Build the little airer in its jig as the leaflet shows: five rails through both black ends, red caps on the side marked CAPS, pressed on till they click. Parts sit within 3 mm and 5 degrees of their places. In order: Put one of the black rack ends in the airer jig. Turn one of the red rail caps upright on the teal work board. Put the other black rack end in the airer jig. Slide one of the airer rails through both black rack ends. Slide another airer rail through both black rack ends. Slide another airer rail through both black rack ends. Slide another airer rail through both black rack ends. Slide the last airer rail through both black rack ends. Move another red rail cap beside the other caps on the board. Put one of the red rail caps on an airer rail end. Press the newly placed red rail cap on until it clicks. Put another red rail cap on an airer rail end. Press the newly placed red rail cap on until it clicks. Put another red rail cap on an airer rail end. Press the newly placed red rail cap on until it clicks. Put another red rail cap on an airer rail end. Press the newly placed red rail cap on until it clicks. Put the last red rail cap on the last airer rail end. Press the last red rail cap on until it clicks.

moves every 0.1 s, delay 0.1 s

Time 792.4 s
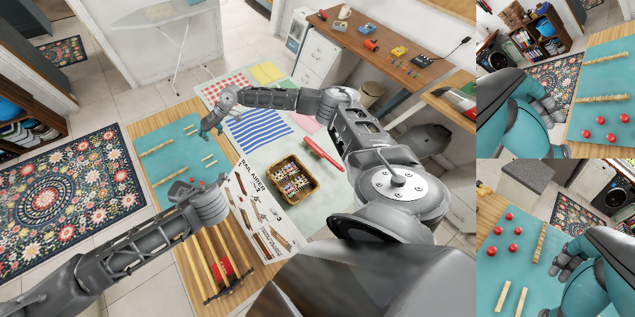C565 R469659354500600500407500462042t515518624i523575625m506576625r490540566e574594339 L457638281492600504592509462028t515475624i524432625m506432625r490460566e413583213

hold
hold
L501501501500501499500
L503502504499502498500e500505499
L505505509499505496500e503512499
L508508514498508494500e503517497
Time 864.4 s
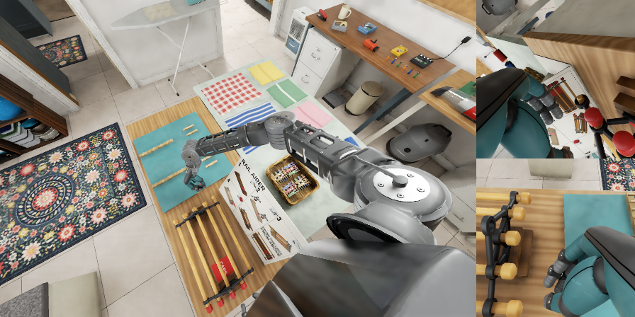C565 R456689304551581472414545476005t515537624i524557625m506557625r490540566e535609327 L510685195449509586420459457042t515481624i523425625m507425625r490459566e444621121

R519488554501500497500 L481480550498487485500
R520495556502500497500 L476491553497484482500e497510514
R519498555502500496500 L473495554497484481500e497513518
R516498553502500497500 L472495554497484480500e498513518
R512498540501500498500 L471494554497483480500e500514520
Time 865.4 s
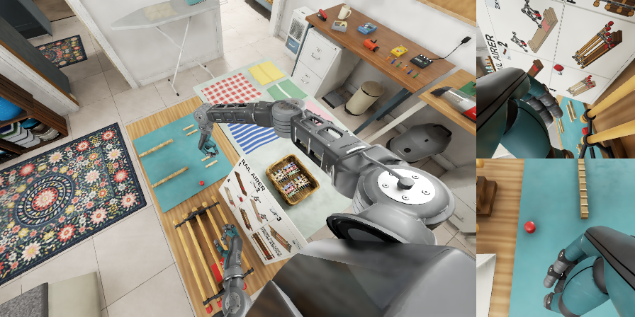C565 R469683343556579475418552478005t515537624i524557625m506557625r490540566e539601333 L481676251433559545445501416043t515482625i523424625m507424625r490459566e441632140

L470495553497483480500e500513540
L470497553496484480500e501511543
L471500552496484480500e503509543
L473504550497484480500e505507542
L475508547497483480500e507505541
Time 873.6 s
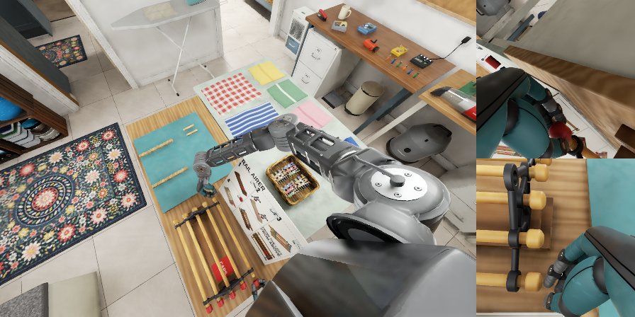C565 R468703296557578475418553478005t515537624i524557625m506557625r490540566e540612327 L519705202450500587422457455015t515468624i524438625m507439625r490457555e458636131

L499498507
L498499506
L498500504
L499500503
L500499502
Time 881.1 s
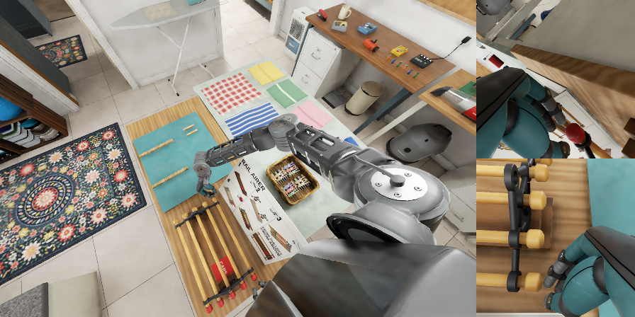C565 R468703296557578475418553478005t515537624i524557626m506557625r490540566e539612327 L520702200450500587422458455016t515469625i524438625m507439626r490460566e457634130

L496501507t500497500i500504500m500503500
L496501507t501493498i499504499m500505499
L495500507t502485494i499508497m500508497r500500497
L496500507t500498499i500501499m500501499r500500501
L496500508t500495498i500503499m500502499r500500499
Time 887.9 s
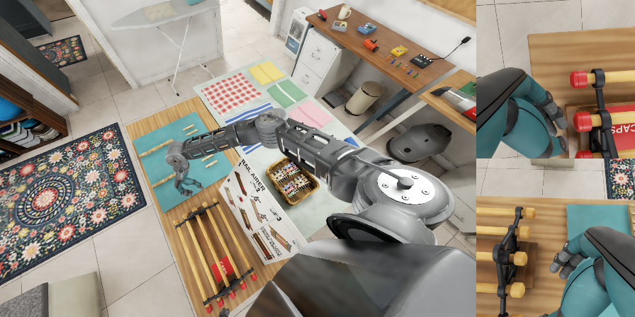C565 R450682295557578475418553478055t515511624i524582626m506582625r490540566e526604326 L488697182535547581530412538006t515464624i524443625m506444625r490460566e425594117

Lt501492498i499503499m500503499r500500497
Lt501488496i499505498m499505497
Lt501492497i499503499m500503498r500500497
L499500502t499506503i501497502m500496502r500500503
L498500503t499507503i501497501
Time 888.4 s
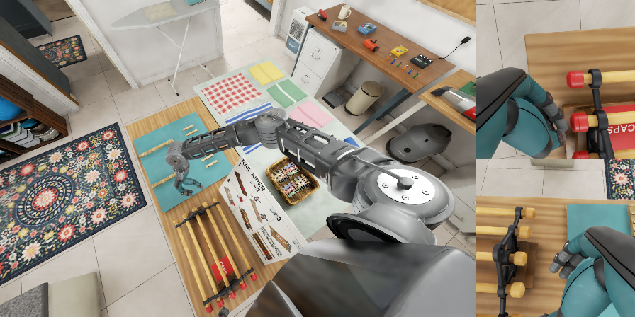C565 R450682295557578475418553478055t515511624i524582626m506582625r490540566e526604326 L487697183536547581530412537000t516456621i523447624m506448623r490460563e425594117

L498500504
Li500499500
hold
hold
L506500497
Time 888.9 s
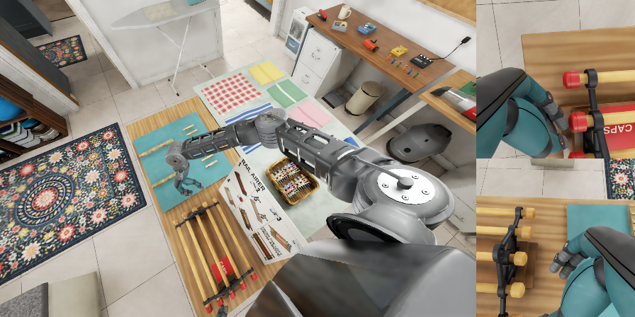C565 R450682295557578475418553478055t515511624i524582626m506582625r490540566e526604326 L487697184536547581530412537004t515463624i524443625m506443625r490460566e424594117

L514499495
L524497502
L529495511
L522496516
L511498514
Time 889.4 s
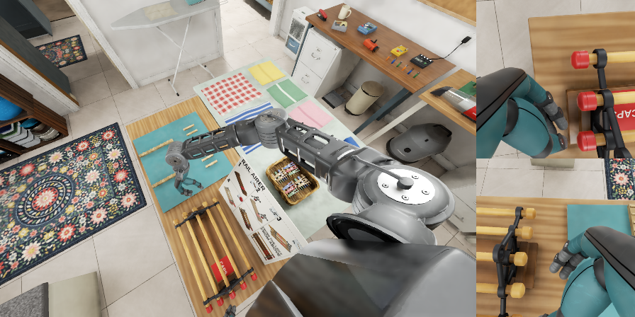C565 R450682295557578475418553478055t515511624i524582626m506582625r490540566e526604326 L496696185536547581530412537005t515463624i524443625m506443625r490460566e426601120

L503500510
L499500507
L498500504
L499500502
L499500501
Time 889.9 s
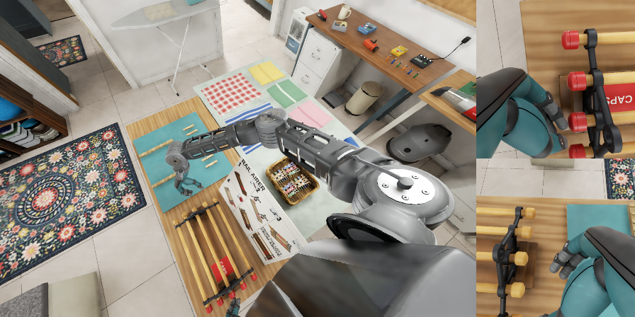C565 R450682295557578475418553478055t515511624i524582626m506582625r490540566e526604326 L498695190535547581530412538005t515463624i524443625m506443625r490460566e426605122

L501500500
L506500497
L514501495
L523503502
L529503512
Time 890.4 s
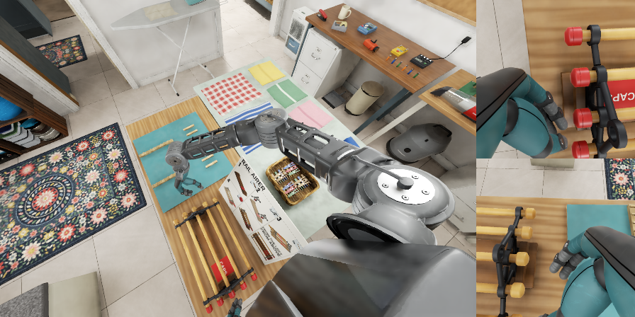C565 R450682295557578475418553478055t515511624i524582626m506582625r490540566e526604326 L501696189536547581530412537005t515463624i524443625m506443625r490460566e427607123

L522502517
L511502514
L501502509
L498501506
L497500504
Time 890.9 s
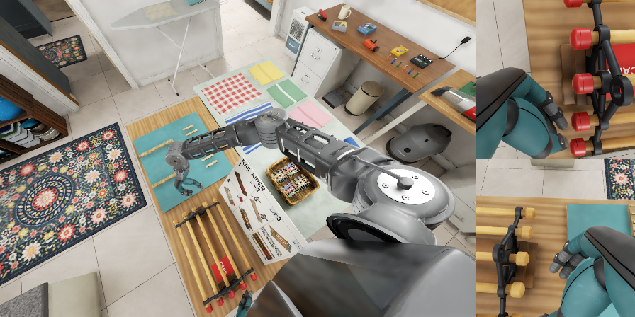C565 R450682295557578475418553478055t515511624i524582626m506582625r490540566e526604326 L510697196536547581530412538005t515463624i524443625m506443625r490460566e431617129

hold
L499500501
L501501500e499502504
L507502497
L514503495
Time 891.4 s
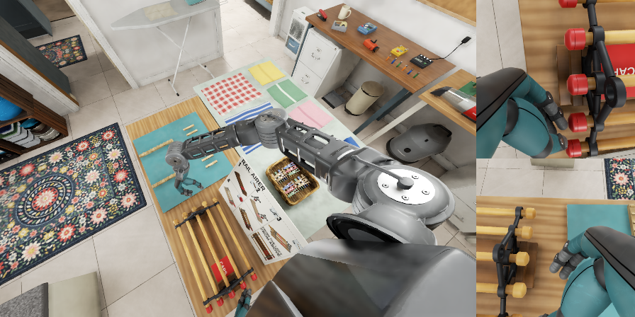C565 R450682295557578475418553478055t515511624i524582626m506582625r490540566e526604326 L509697197536547581530412538005t515463624i524443625m506443625r490460566e430618130

L525508502
L530513512
L523511517
L511506515
L501503510
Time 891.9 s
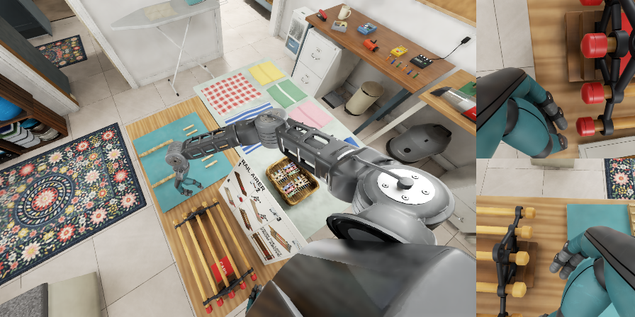C565 R450682295557578476418553478055t515511624i524582626m506582625r490540566e526604326 L521702200535547581530412537005t515463624i524443625m506443625r490460566e438628135

L498501507
L497500504
hold
L499499500
hold
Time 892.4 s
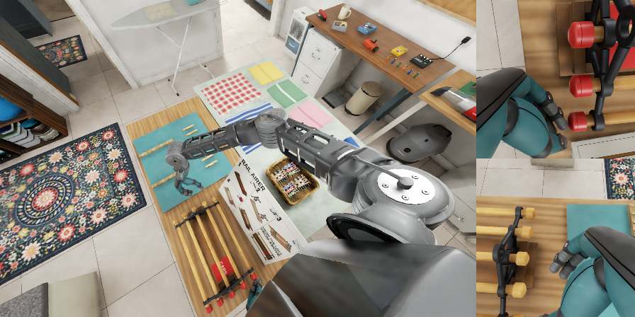C565 R450682295557578475418553478055t515511624i524582626m506582625r490540566e526604326 L521702204536547581530412538005t515463624i524443625m506443625r490460566e438629138

hold
hold
L504500493t500512500i500488500m500488500
L509500484t500524500i500477500m500481500
L512496474t500523500i500479500m500478500
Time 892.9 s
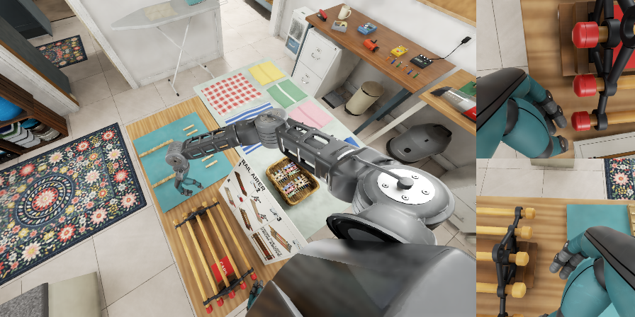C565 R450682295557578475418553478055t515511624i524582626m506582625r490540566e526604326 L522702202536547581530412537018t515469625i524437625m506437625r490460566e439629137

L513491467i500486500
L512487463i500495500
L510486463
L507488471m500499500e504489481
L505491481e505490482
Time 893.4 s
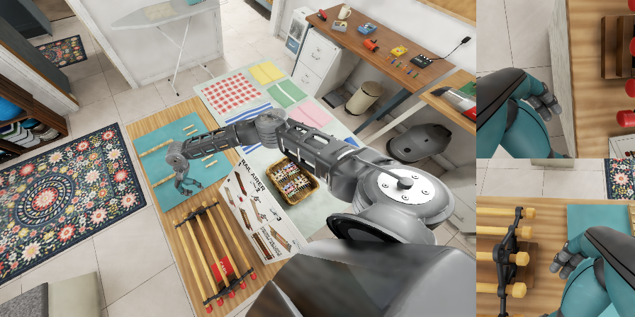C565 R450682295557578475418553478055t515511624i524582626m506582625r490540566e526604326 L528696184536547581530412538055t515488625i524419626m506419626r490460566e441625128

L502495491e504493489
hold
hold
hold
hold
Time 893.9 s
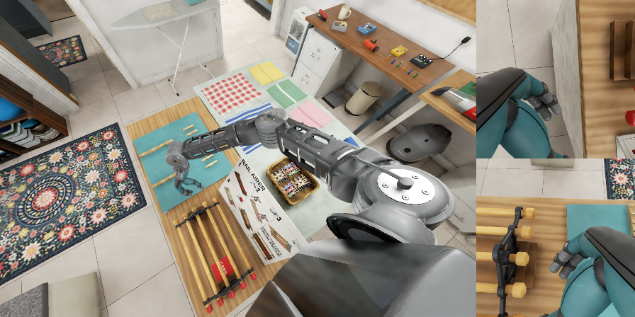C565 R450682295557578475418553478055t515511624i524582626m506582625r490540566e526604326 L529695180536547581530412538055t515489625i524419626m506418626r490460566e443622123

L500500500
hold
hold
hold
hold
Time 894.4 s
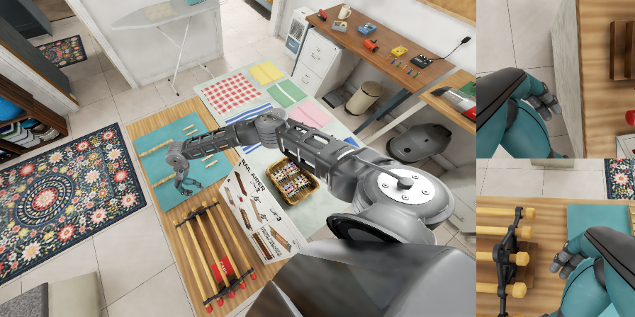C565 R450682295557578475418553478055t515511624i524582626m506582625r490540566e526604326 L529695180536547581530412537055t515489625i524419626m506418626r490460566e443622123

hold
hold
hold
hold
hold
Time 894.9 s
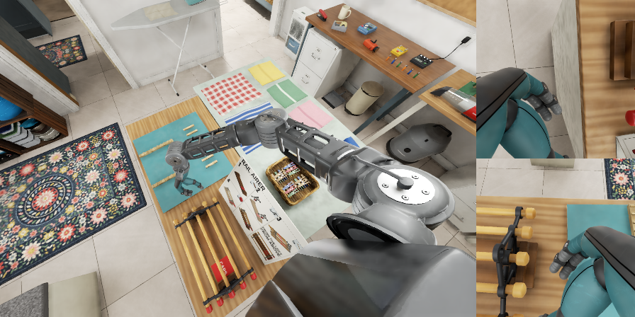C565 R450682295557578475418553478055t515511624i524582626m506582625r490540566e526604326 L529695180536547581530412537055t515489625i524419626m506418626r490460566e443622123

done
